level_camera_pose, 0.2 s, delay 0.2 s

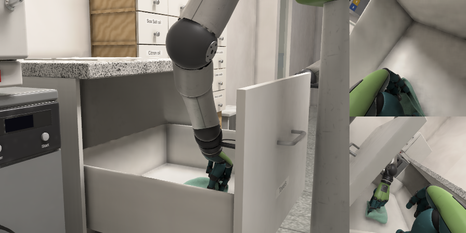R 305 196 1218, -52 81 -27, -65 -58 -49, 29, tips 15 16 124, 15 77 125, 6 43 74, -10 40 66, -21 39 60. L 120 395 1035, -19 98 3, -60 -9 -80, 28, tips 15 -17 125, 15 -77 125, 6 -43 74, -10 -40 66, -21 -39 59. Camera 923, 0 17 99, 100 0 0
R576549555448581473435442451029t500500500i500500500m500500500r500500500l500500500 L530599509481598503440491420028t500500500i500500500m500500500r500500500l500500500

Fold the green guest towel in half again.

Rt500499500 L530599509481598503441492420034t500507500i500494500r500499499
